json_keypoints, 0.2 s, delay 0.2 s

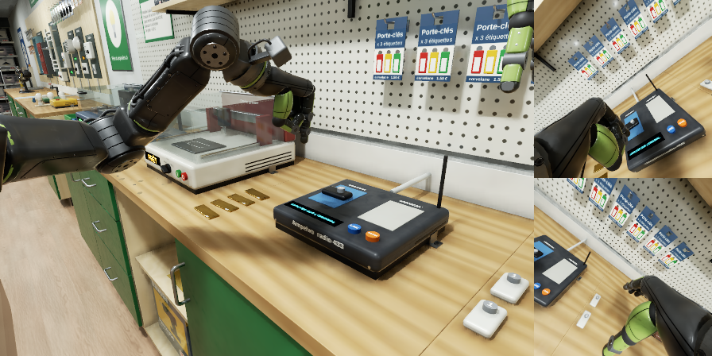R 575 -133 1224, 0 0 -100, 100 0 0, 96, tips 15 -12 123, 21 106 124, 4 106 125, -13 107 122, -28 104 102. L 546 171 1119, 26 0 -97, -97 -1 -26, 0, tips 21 -44 80, 17 -47 124, 6 -43 74, -10 -40 66, -22 -39 60. Camera 134 -243 1255, 58 74 -34, 77 -63 -4
{"right": {"points": [575.5, -132.8, 1343.8, 517.3, -132.9, 1223.9, 633.3, -132.9, 1223.7], "thumb": [14.9, -12.0, 123.1], "index": [21.1, 105.6, 124.2], "middle": [3.9, 106.3, 125.3], "ring": [-12.6, 106.7, 121.6], "little": [-28.2, 104.3, 102.2]}, "left": {"points": [514.4, 171.1, 1234.6, 536.0, 171.1, 1116.1, 555.3, 171.2, 1121.3], "thumb": [20.9, -44.2, 80.3], "index": [17.4, -46.6, 124.1], "middle": [6.1, -43.2, 74.4], "ring": [-10.3, -40.0, 65.8], "little": [-22.4, -38.8, 59.7]}}

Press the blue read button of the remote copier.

{"right": {"points": [575.4, -132.8, 1343.6, 517.3, -132.9, 1223.7, 633.3, -132.9, 1223.6]}, "left": {"points": [499.4, 188.2, 1256.0, 520.5, 188.3, 1137.4, 539.8, 188.4, 1142.5], "thumb": [21.2, -43.9, 80.1], "index": [17.2, -48.1, 124.9], "middle": [6.3, -43.0, 74.0], "ring": [-10.3, -40.0, 65.7], "little": [-22.2, -38.9, 60.4]}}
